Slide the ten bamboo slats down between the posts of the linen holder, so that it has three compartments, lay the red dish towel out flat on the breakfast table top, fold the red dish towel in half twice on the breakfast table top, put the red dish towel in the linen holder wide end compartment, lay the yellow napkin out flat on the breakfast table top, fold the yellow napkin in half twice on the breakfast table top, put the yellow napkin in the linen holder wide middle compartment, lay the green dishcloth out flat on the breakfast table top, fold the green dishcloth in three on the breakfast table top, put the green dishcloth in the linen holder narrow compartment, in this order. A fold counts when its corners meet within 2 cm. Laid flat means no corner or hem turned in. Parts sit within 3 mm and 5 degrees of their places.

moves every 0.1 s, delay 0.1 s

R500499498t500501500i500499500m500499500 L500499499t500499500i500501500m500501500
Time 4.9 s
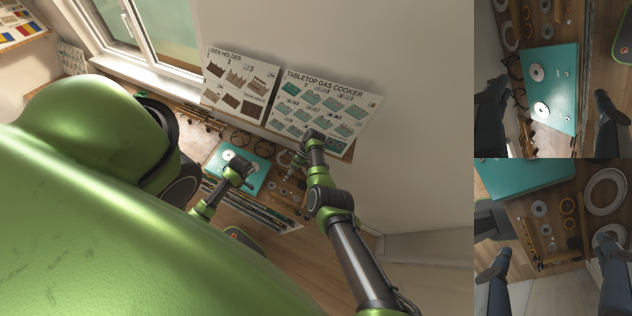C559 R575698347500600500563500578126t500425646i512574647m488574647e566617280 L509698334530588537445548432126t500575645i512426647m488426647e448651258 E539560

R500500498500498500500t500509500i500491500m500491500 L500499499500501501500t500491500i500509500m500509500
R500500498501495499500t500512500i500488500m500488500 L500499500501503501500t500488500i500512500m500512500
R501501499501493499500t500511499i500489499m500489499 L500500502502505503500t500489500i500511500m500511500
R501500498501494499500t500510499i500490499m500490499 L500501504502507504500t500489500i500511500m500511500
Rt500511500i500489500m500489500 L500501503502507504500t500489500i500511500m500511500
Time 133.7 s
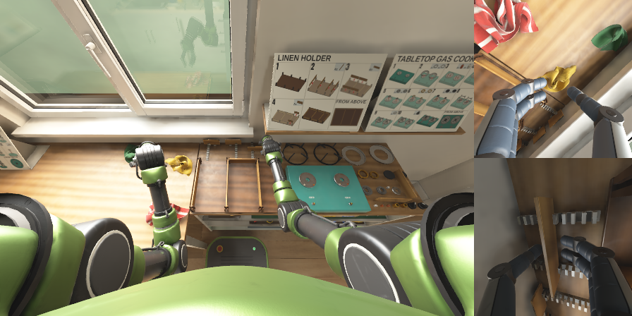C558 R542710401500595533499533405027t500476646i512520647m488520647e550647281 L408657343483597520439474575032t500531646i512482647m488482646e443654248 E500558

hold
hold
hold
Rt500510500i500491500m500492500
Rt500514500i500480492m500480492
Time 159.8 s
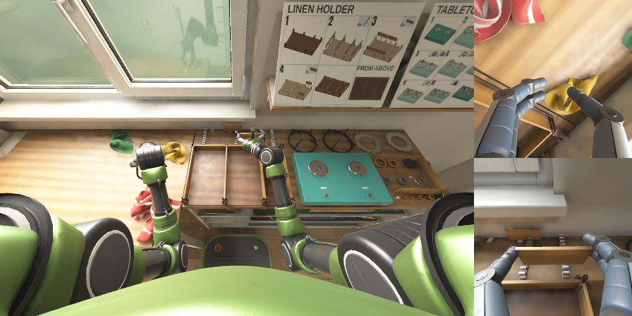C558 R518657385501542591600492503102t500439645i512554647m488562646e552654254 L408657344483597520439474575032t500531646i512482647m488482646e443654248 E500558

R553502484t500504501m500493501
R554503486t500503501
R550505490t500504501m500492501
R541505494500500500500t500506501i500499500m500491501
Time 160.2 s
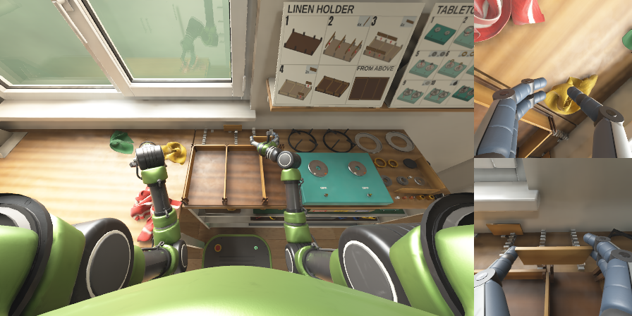C558 R535658381501542591600492503103t500438645i512555647m488562646e554654248 L408657344483597520439474575032t500531646i512482647m488482646e443654248 E500558

R529504497t500508501i500498500m500490501
R516503498
R507501499m500491501
Rt500505501i500501500m500492502
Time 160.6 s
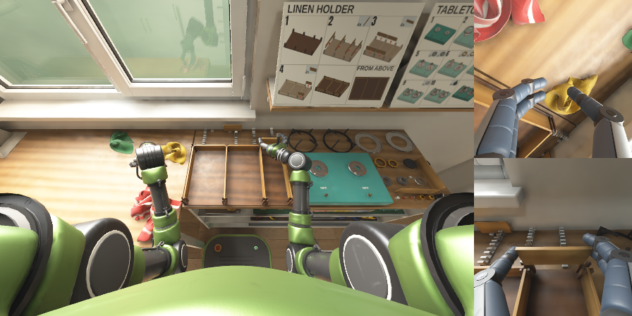C558 R544659380500542591600492503102t500439645i512554647m488563646e554654246 L408657344483597520439474575032t500531646i512482647m488482646e443654248 E500558

Rt500503501i500502500m500493502
Ri500503500
Rt500502501m500494501
Rt500506501i500499500m500491501
Rt500510501i500496500m500488501
R499500499t500514502i500493501m500486502
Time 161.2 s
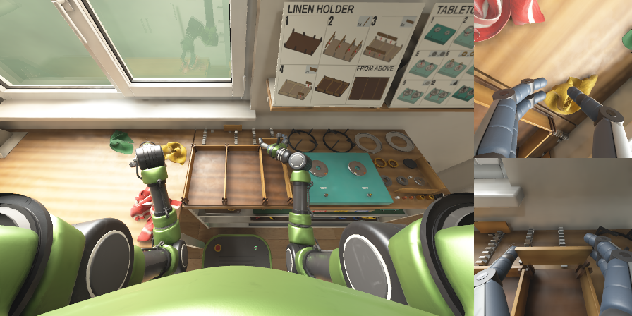C558 R544659380501543591600492503103t500438645i512555647m488562646e554654246 L408657344483597520439474575032t500531646i512482647m488482646e443654248 E500558

Rt500512501i500495501
Rt500508501i500499500m500489502
Rt500504501i500503500m500490502
Rt500502500i500505499m500491501
Rt500502500m500492501
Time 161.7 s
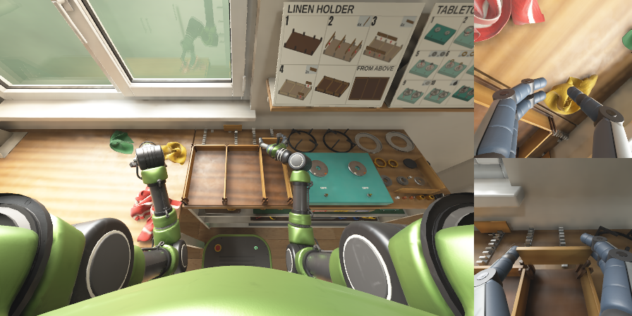C558 R544659380501543591600492503100t500440646i512551648m488564646e554654246 L408657344483597520439474575032t500531646i512482647m488482646e443654248 E500558

R501499499
R501499498i500502500
R501499496t500503501m500494501
R501500496i500502500m500495501
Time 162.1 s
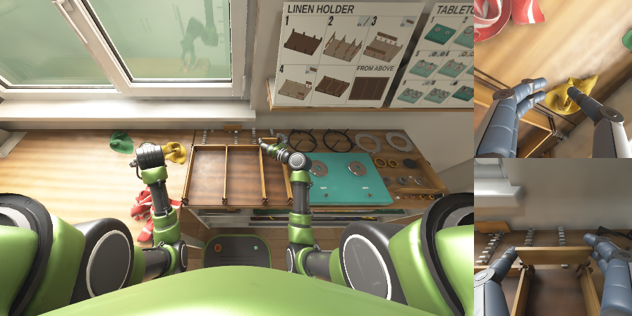C558 R544659380501543591600492503103t500438645i512555647m488562646e554654246 L408657344483597520439474575032t500531646i512482647m488482646e443654248 E500558

R501501497i500501500
R500502499t500506501i500498500m500491501
R500503500t500509501i500496500m500489501
R500505500t500510502i500495501m500489502
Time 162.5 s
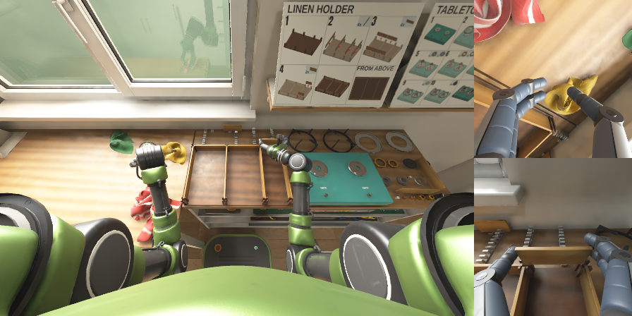C558 R544660379501543590600492503103t500438645i512555647m488562646e554654246 L408657344483597520439474575032t500531646i512482647m488482646e443654248 E500558

R500506499t500508501i500498500m500490502
R500507498t500505501i500501500m500492502
R500506498t500503501i500503500m500492502
Rt500502501i500503500m500493502
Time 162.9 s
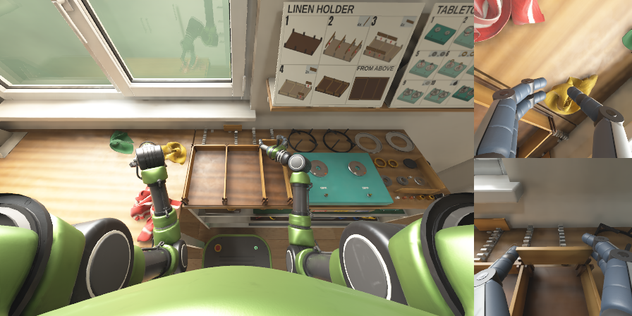C558 R544662379501542591600492503101t500440645i512553647m488564646e554654245 L408657344483597520439474575032t500531646i512482647m488482646e443654248 E500558

R500502499t500502500m500493501
Rt500506501i500499500m500490502
Rt500511501i500495500m500486502
Rt500513501i500494500m500485501
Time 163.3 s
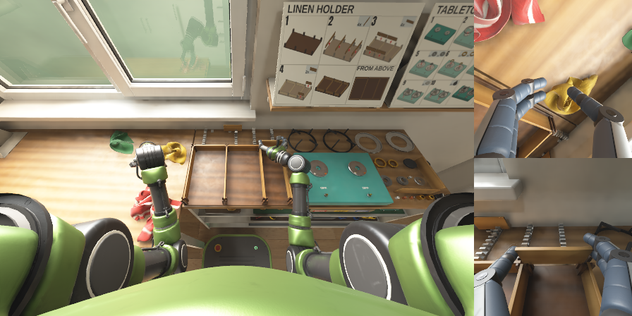C558 R544663379501543590600492503103t500439645i512555647m488562646e554654245 L408657344483597520439474575032t500531646i512482647m488482646e443654248 E500558

Rt500512501
R501500499t500507501i500501500m500489501
R501502499t500504501i500504500m500490502
R501504500t500502501i500505500m500491502
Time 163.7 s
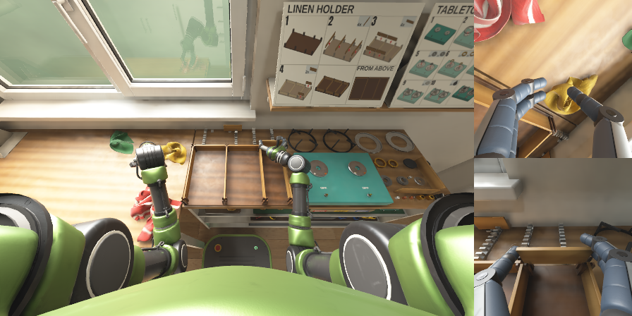C558 R544663379501543591600492503099t500441645i512551647m488564646e554654245 L408657344483597520439474575032t500531646i512482647m488482646e443654248 E500558

R501506500i500504500m500492502
R501507500t500502500i500503499m500494501
R501508500t500505501i500501500m500491502
R500507500t500509501i500497500m500488502
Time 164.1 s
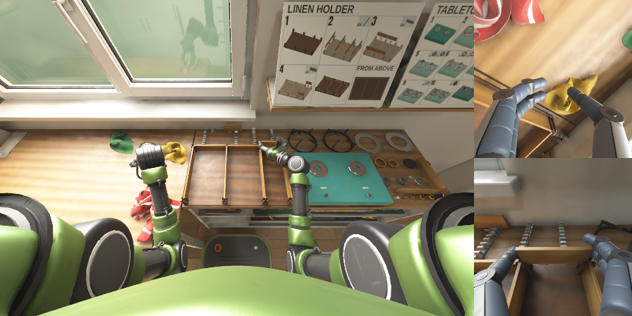C558 R545665379501542591600492503103t500438645i512555647m488563646e554654245 L408657344483597520439474575032t500531646i512482647m488482646e443654248 E500558

hold
Rt500508501
Rt500506501i500501500m500491501
Rt500504501i500502500m500492501
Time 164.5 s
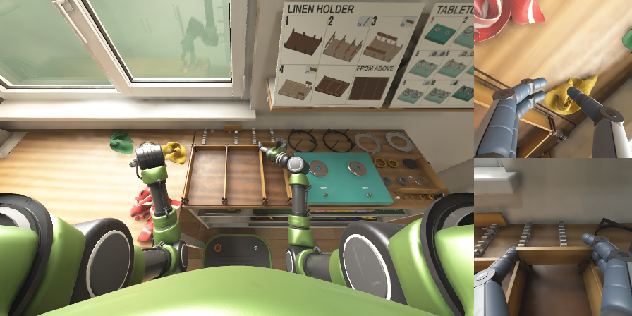C558 R545667380501542591600492503101t500439645i512553647m488563646e554654245 L408657344483597520439474575032t500531646i512482647m488482646e443654248 E500558

Rt500503501i500503500m500493501
Rt500502501i500502500m500495501
Rt500501500i500499500m500499500
Rt500501500i500499500m500501500
Rt500499500i500501500m500502500
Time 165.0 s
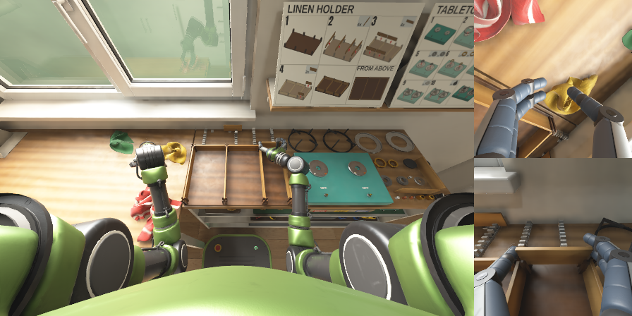C558 R544667380501543591600492503104t500438645i512555647m488563646e554654245 L408657344483597520439474575032t500531646i512482647m488482646e443654248 E500558

Rt500497500i500503500m500503500
Rt500496500i500505500m500504500
Rt500490500i500514500m500509501
Ri500514499m500506500
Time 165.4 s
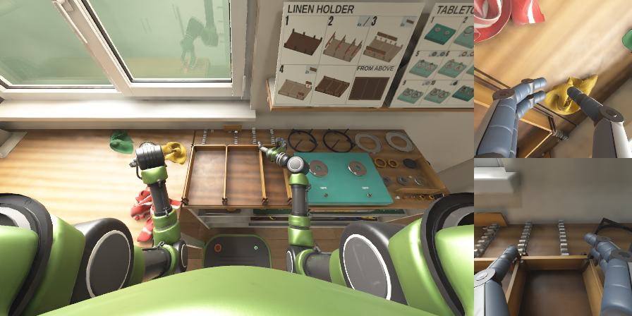C558 R545667380501543591600492503112t500434645i512558647m488568646e554654245 L408657344483597520439474575032t500531646i512482647m488482646e443654248 E500558

Ri500510499m500502500
Rm500499500
Ri500502500
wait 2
R496494501
R490488503
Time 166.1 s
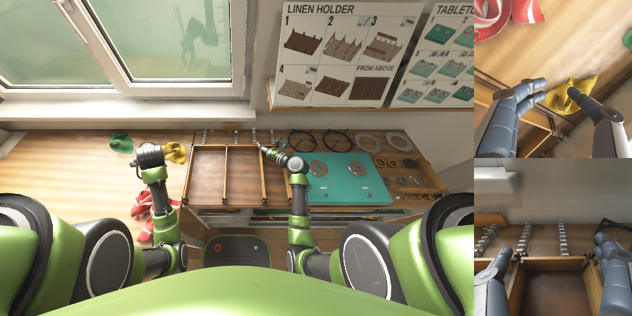C558 R545667380501543591600492503126t500427645i512572647m488572646e554654245 L408657344483597520439474575032t500531646i512482647m488482646e443654248 E500558

R479486507
R470488510
R462493512
R458497513501500500500
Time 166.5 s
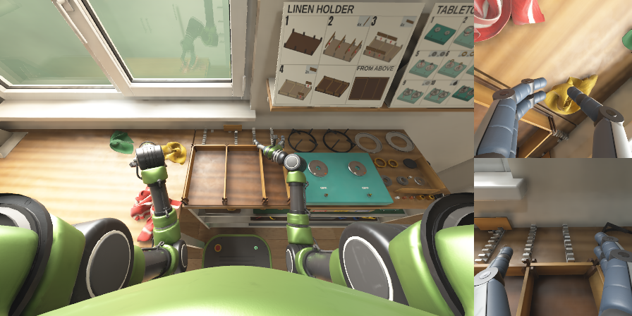C558 R539663382501543590600492503126t500427645i512572647m488572646e554654247 L408657344483597520439474575032t500531646i512482647m488482646e443654248 E500558

R456500513
R455503512
R456504511501499500500
R457504511
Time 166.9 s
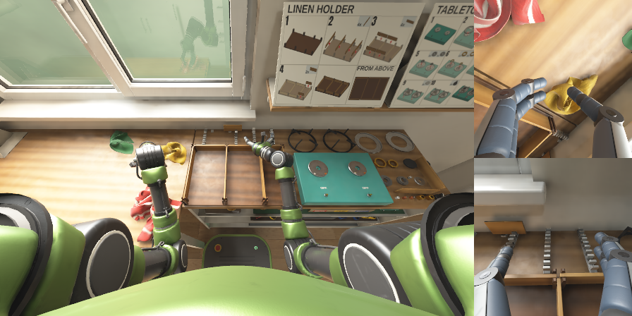C558 R526663386501542591600492503126t500427645i512572647m488572646e553654251 L408657344483597520439474575032t500531646i512482647m488482646e443654248 E500558

R457503511501499500500
R456502512
R457503512501500500500
R458503512502500500500
